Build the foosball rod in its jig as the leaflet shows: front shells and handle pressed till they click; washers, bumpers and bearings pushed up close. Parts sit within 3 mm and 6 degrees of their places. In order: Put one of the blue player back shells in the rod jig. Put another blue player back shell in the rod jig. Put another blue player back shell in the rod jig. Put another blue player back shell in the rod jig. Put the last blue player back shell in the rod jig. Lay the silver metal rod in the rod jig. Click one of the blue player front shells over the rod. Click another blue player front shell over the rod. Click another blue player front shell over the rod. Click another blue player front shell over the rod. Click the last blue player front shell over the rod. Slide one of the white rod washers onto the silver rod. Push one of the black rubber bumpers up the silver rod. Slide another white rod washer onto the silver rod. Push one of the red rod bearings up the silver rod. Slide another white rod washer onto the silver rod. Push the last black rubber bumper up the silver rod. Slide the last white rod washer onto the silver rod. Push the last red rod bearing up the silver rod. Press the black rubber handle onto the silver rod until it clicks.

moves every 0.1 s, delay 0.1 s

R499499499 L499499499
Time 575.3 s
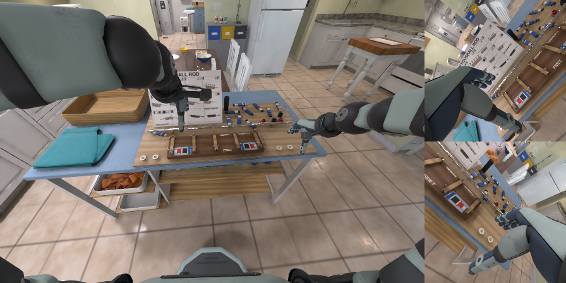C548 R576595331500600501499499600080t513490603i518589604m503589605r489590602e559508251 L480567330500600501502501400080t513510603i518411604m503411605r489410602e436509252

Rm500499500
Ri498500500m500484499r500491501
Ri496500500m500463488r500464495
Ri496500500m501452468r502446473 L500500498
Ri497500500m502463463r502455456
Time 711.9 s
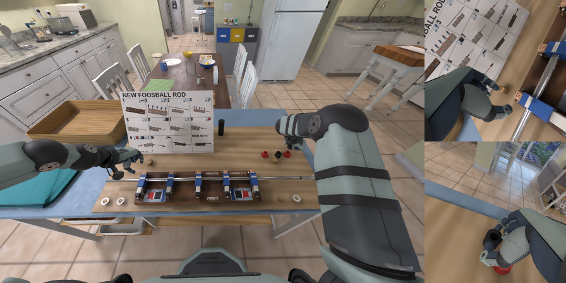C548 R605638361490590541593523472013t514520591i514555592m505537555r492534550e575545293 L428622323500600500467500405021t513485604i513437605m505464562r491466555e385544246

R523498452495504543500t500505497m500501498
R524499450494504544500t500506497i502491496
R524500450494504543500i502490496r500501499
R523500450494505543500
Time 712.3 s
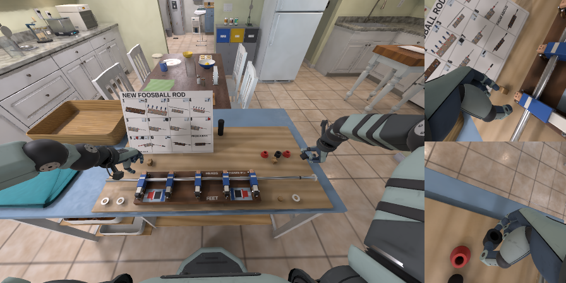C548 R612637341441571537561570464013t514521591i515555592m505538553r492535548e604546274 L427622323500600500467500405021t513485604i513437605m505464562r491466555e384544247

R522501451494505542500
R516501457495504537500t500506497r499501499
R508501465496503529500
R500499479498502518500
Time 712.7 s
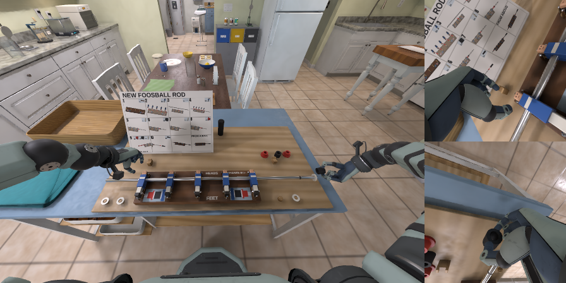C548 R619637323413531538512589455013t514521591i515555592m505538553r491536547e618561263 L427622323500600500467500405021t513485604i513437605m505464562r491466555e384544247

R496498489499501509500t500503498i501493497
R495498496499500503500t499501499i500495498
R497499498m500499501r500499501
hold
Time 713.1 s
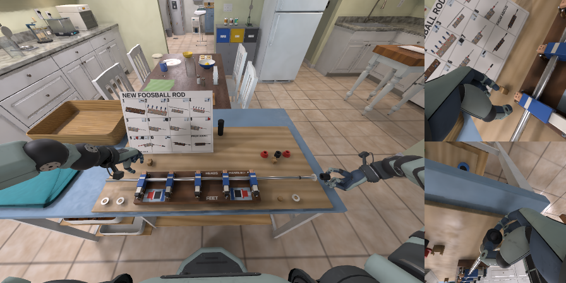C548 R618636319410521539501588453013t514521591i515555592m505538553r491536547e620563261 L427622324500600500467500405021t513485604i513437605m505464562r491466555e384544247

hold
hold
hold
R498499499
R497499499
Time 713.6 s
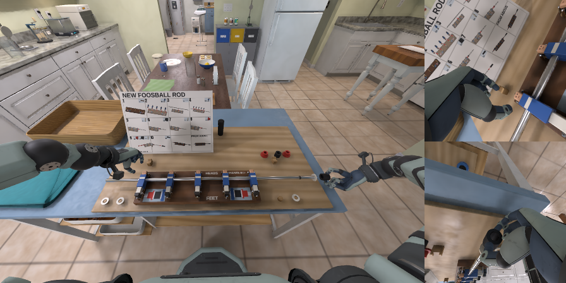C548 R618636319410521539501588453013t514520591i514555592m505537554r491535548e620563261 L427622323500600500467500405021t513485604i513437605m505464562r491466555e384544247

hold
hold
hold
R497499498
R494499497500501500500
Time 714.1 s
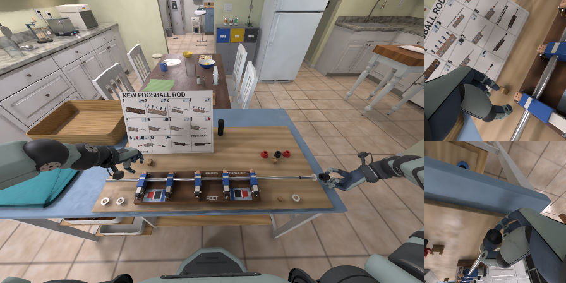C548 R618636319410521539501588453013t514520591i514555592m505537554r491535548e620563261 L427622323500600500467500405021t513485604i513437605m505464562r491466555e384544247

R489500497
R485500497
R479499498
R474498499
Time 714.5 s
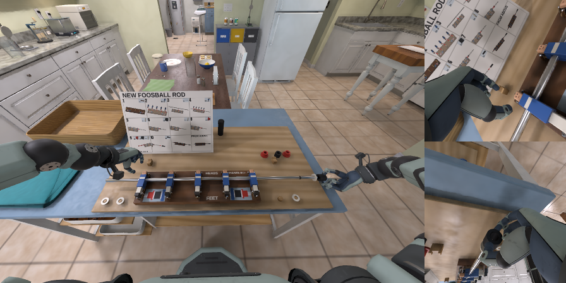C548 R614637318411521539500588453013t514520591i514555592m505537554r491535548e620561259 L427622323500600500467500405021t513485604i513437605m505464562r491466555e384544247

R465499498
R457499498e501492491
R451498498e501493492
R449498498e501496494
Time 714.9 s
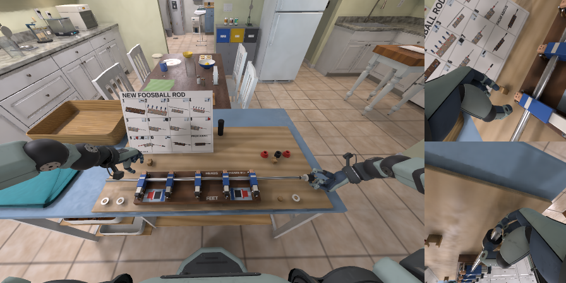C548 R599637318411521540500588453013t514520591i514555592m505537554r491535548e621558255 L427622323500600500467500405021t513485604i513437605m505464562r491466555e384544247

R448499497m500500501r501500501e501499496
R448499497t500503498i501494497e500501500
R448498498t500504498i501493497m500501500r500501500e499501504
R449499498t500505498i502492497m500501499e497501510
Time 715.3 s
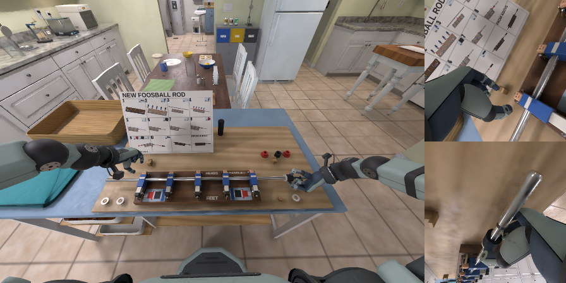C548 R575636318411521540500588453013t514520591i514555592m505537555r492535548e621557254 L427622323500600500467500405021t513485604i513437605m505464562r491466555e384544247

R453499497i502491496r500501499
R456499497t500506497i502490496m500500499
R465499498r500500499
R475499498
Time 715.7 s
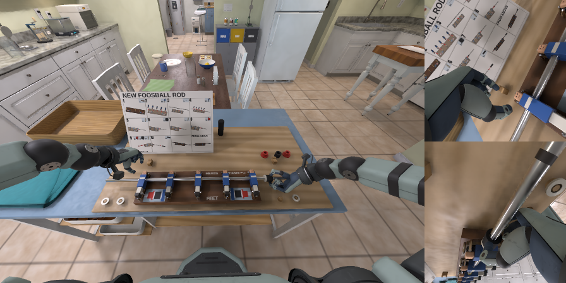C548 R557637317411521540500588453013t514520591i515555592m505538554r492537548e620558258 L427622323500600500467500405021t513485604i513437605m505464562r491466555e384544247

R485499498
R491499498
hold
hold
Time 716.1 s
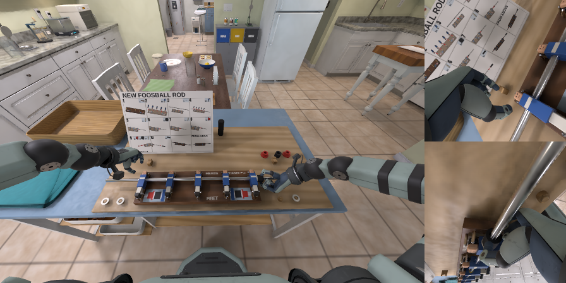C548 R550637317411521540500588453013t515520591i515555592m505538553r491536547e618557261 L427622323500600500467500405021t513485604i513437605m505464562r491466555e384544247

R497499499
hold
Rt499505498i501493497
R497499498t499502499i500497499
Rt500499500i500500501
R497499497i500501500
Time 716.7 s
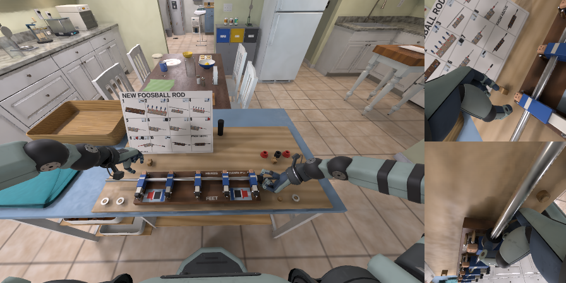C548 R549637317411521540500588453013t515520591i515556592m505538553r491536547e618557261 L427622323500600500467500405021t513485604i513437605m505464562r491466555e384544247

R498498496t500498500
R500497495i500501500
R503496492t499496500i500503500
R507492488t498493500i499509499m500499503r500499502
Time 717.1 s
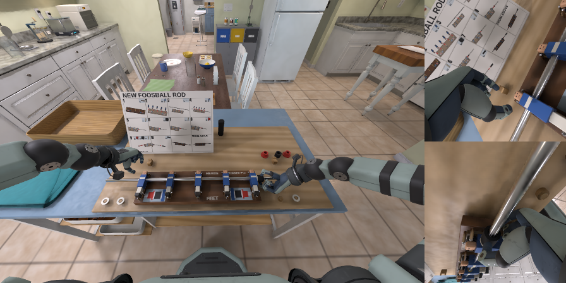C548 R550636315411521539500588453017t516518591i515557592m505538553r491536547e619557259 L427622323500600500467500405021t513485604i513437605m505464562r491466555e385544247

R510487485t498495499i498508499m500499506r500498505
R510481485t498498500m500499506r500498505
R508477488i499501500m500500505r500498505
R505478492m500500504r500499504
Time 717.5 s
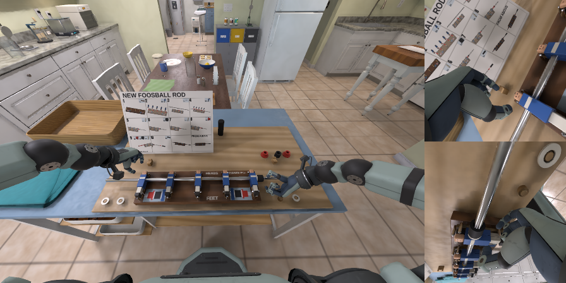C548 R553630310411521540500588453025t513513591i514565591m505537559r491534551e622557251 L427622324500600500467500405021t513485604i513437605m505464562r491466555e384544247

R503482496
R501490499r500500502
R500496500
R500499499
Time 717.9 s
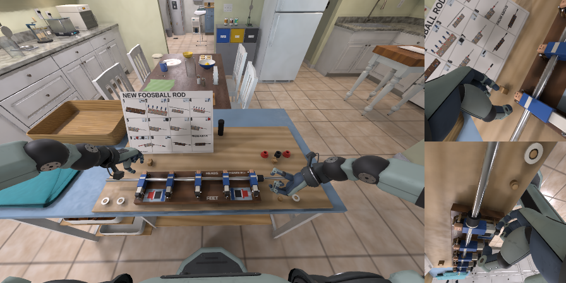C548 R554624309411521540500588453024t513513591i513565591m505537562r491533555e623555246 L427622324500600500467500405021t513485604i513437605m505464562r491466555e384544247

hold
hold
Rt501499503i500503505m500500504
Rt501493510i501511512m499502518
Rt501484513i502519513m499519536
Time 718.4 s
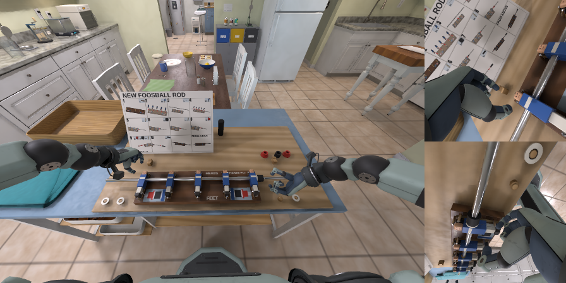C548 R554624309411521540500588453028t514512594i513569597m505536567r491533555e623555246 L427622324500600500467500405021t513485604i513437605m505464562r491466555e384544247

Rt499479509i503520507m500546538
Rt500484503i505510502m501546525
Rt499491500i502505499m501533508
Ri504502500m501518501
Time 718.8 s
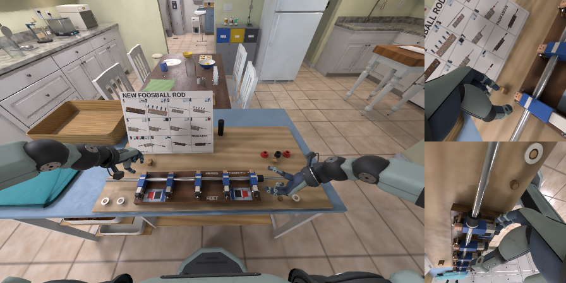C548 R554624309411521540500588453079t514492604i518587605m505581605r491533555e623555246 L427622324500600500467500405021t513485604i513437605m505464562r491466555e384544247

Rt499498500m500509500
Ri502501500m500505500
Rt500504501i500497501m500500499
R503500498501498497500t500508501i500493501m500496500
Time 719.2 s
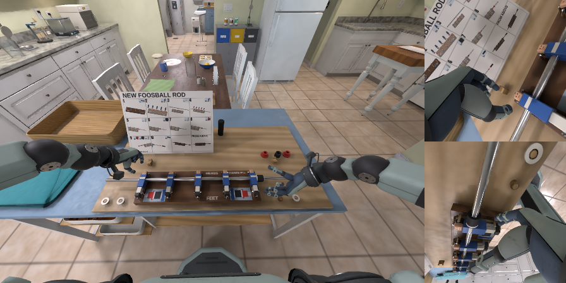C548 R554624309411521540500588453080t513490603i520589604m505589605r491533555e623555246 L427622324500600500467500405021t513485604i513437605m505464562r491466555e384544247

R507500497501495491500t500510501i500490501m500493500
R513501496501491482500t500511500i500489500m500490500
R519502495501486473500t500511500i500490500m500489500
R524503494501482466500t500511500i500490500m500489500
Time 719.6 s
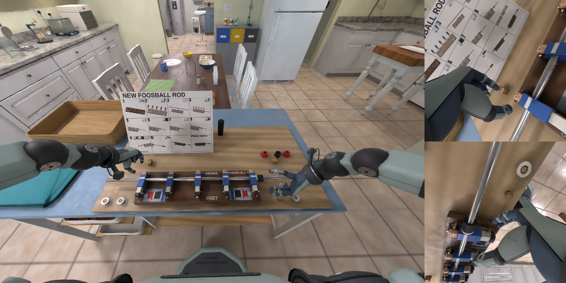C548 R560625307414542529527586456061t513504605i520576605m505579605r491533555e615542251 L427622324500600500467500405021t513485604i513437605m505464562r491466555e384544247

R526504493501480463500t500506500i500489500m500489500
R526504492501480461500t500506500i500495500m500489500
R527505492501480461500t500505500i500496500m500495500
R526506492501479461500t499500500i500499500
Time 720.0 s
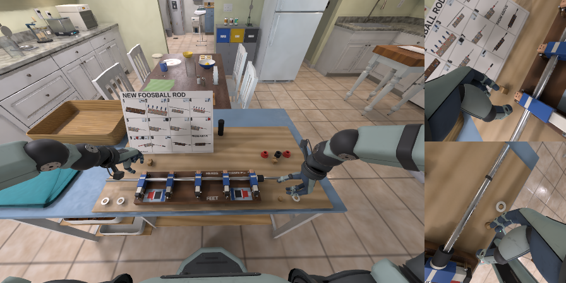C548 R572629304445583508579555473043t513512605i520567605m505567605r491533555e593524262 L427622323500600500467500405021t513485604i513437605m505464562r491466555e385544247

R525507491501479461500t500504500i500496500m500499500
R522509492501482466500t500501500i500498500m500498500
R518511494501486473500t500503500
R513512495501490482500t500500499i500501500
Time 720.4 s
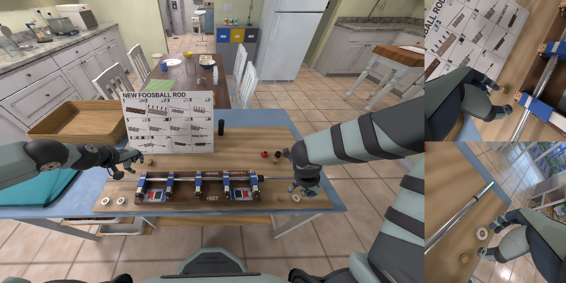C548 R583633301491600500600509497039t513514605i520564605m505566605r491533555e569522276 L428622323500600500467500405021t513485604i513437605m505464562r491466555e385544247

R507511497501495490500t500501500i500501500m500499500
R503507498i501500500
R502503498500500499500i500499500
hold
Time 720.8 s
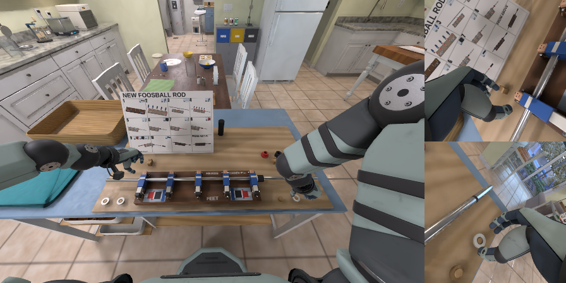C548 R585636300500600500600500502037t513514605i520565605m505565605r491533555e564525281 L427622323500600500467500405021t513485604i513437605m505464562r491466555e385544247

hold
Rt500499500
hold
R501500500
R502500500
hold
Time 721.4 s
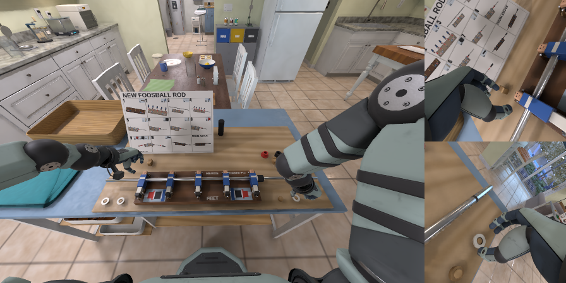C548 R585636300500600500600500502038t513514605i520564605m505565605r491533555e564526281 L427622323500600500467500405021t513485604i513437605m505464562r491466555e385544247

hold
R501503499
R501508499
R500513499
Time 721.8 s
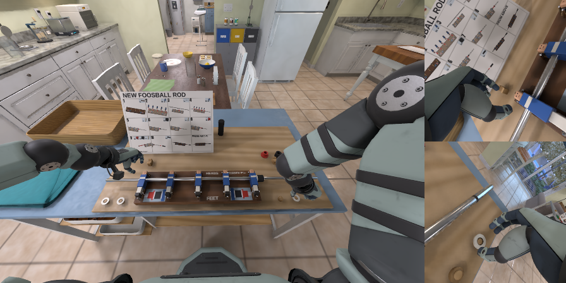C548 R586637300500600500600500502038t513514605i520564605m505565605r491533555e564526282 L427622323500600500467500405021t513485604i513437605m505464562r491466555e385544247

R500516499
R500513500e502513511
R501508499t500502500i500498500m500498500
R501505499t500505500i500494500m500495500
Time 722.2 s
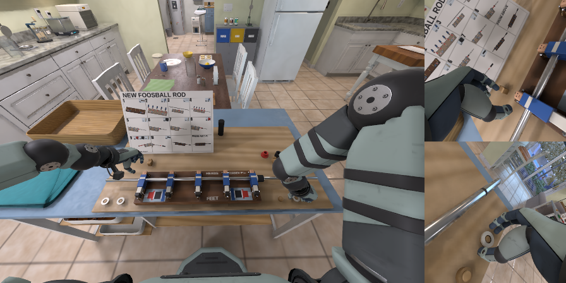C548 R585643300500600500600500502038t513514605i520564605m505565605r491533555e564531286 L427622323500600500467500405021t513485604i513437605m505464562r491466555e385544247

Rt500509500i500491500m500491500
R500501499t500511500i500489500m500489500
Rt500510500i500494500m500495500
Rt500501500i500499500m500499500
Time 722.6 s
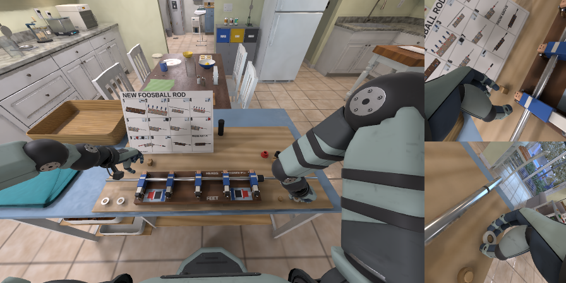C548 R585644300500600500600500502022t513521605i520555606m505556606r491533555e564532288 L427622323500600500467500405021t513485604i513437605m505464562r491466555e385544247

Rt500505498i499498499m500498498
Rt501509497i499495498m500495498r500500498
Rt501512497i499494498m500494498
Rr500500497
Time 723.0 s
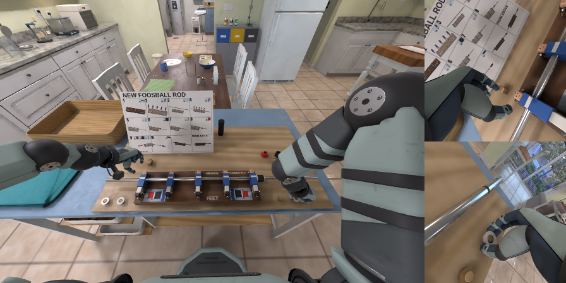C548 R585644300500600500600500502021t513521605i520555605m505556605r491534554e564532288 L427622323500600500467500405021t513485604i513437605m505464562r491466555e385544247

Rt501512497i499494499m500494498
R501499499r500500498
R501496499r500500498
R502493499
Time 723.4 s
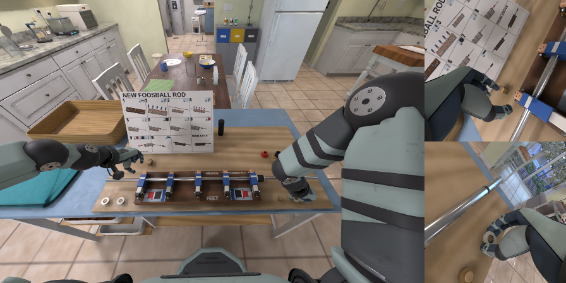C548 R585643300500600500600500502021t513522604i520555606m505556605r491534551e564532287 L427622323500600500467500405021t513485604i513437605m505464562r491466555e385544247

R505489497501499504500r500500498
R509486495502498509500
R517487493504496517500r500501498
R524490492505495524500
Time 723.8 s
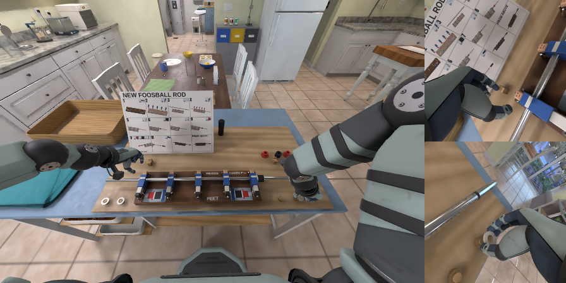C548 R589638299487599503599513505021t513522604i520555606m505556605r491534549e578525276 L428622323500600500467500405021t513485604i513437605m505464562r491466555e385544246

R524495494505494525500 L502498498500500500500
R521499497505494522500r500501499
R517501499504495520500e540513454 L500500500
R517501501504495522500e515502473
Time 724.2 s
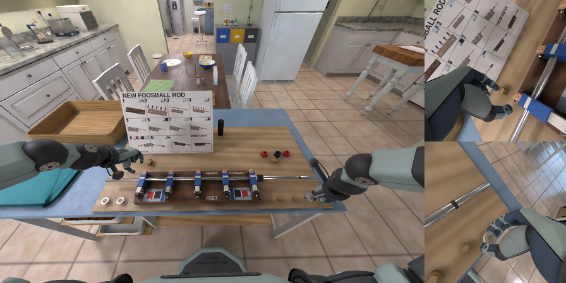C548 R596637298454588508588545514021t513522604i520555606m505556605r491535548e603528251 L427622324500600500467500405021t513485604i513437605m505464562r491466555e384544247

R524501506506494528500r500501499e507502488
R531499512509492534500e516516498
R534501517509491537500e529536507
R534502520508491536500e536553510
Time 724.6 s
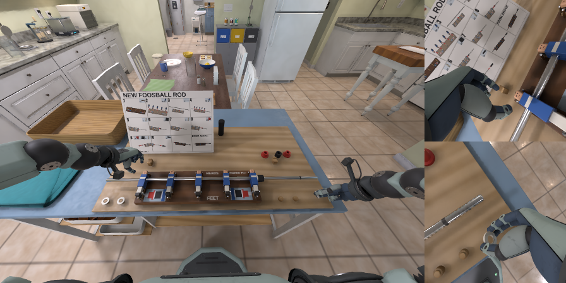C548 R607636303419557508557577530021t513522604i520555606m505556605r491536547e611534249 L428622324500600500467500405021t513485604i513437605m505464562r491466555e385544247

R528502521507493532500e536562504
R521502522506494527500e532568498
R515500520505495523500
R510499514504497517500
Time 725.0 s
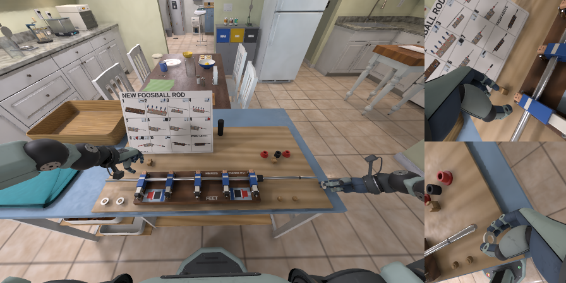C548 R615636311403523503522589540021t513522604i520555606m505556605r491536547e621554250 L427622324500600500467500405021t513485604i513437605m505464562r491466555e384544247

R506499510503498511500
R503499510503498509500
R503499509502499508500
R501499507502500507500
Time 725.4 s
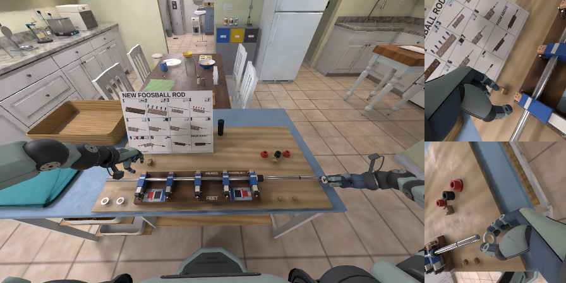C548 R618636316400506499505589545021t513522604i520555606m505556605r491536547e625572251 L427622324500600500467500405021t513485604i513437605m505464562r491466555e384544247

R497498505501500505500
hold
hold
R498499500501500500500
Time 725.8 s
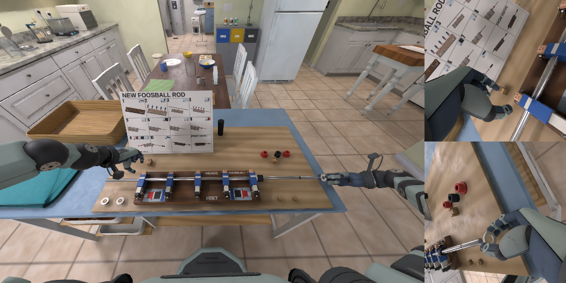C548 R617636318400500499499589545021t513522604i520555606m505556605r491536547e625577252 L427622324500600500467500405021t513485604i513437605m505464562r491466555e384544247

hold
hold
hold
hold
R498498498
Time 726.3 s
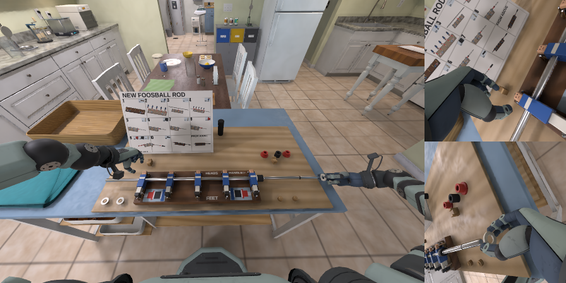C548 R617636318400500499499589546021t513522604i520555606m505556605r491536547e625578253 L427622324500600500467500405021t513485604i513437605m505464562r491466555e384544247

R497498498
hold
hold
hold
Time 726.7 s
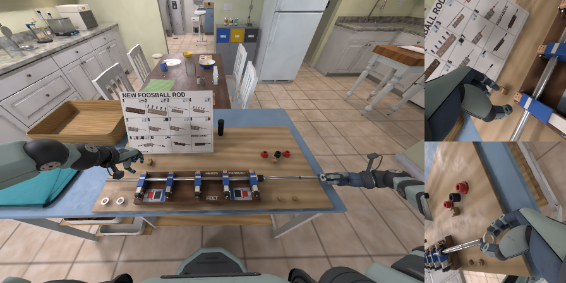C548 R617635318400500499499589546021t513522604i520555606m505556605r491536547e625577252 L427622324500600500467500405021t513485604i513437605m505464562r491466555e384544247

R495499499500500499500
R491499499500500498500
R488498500
R488499499500501499500
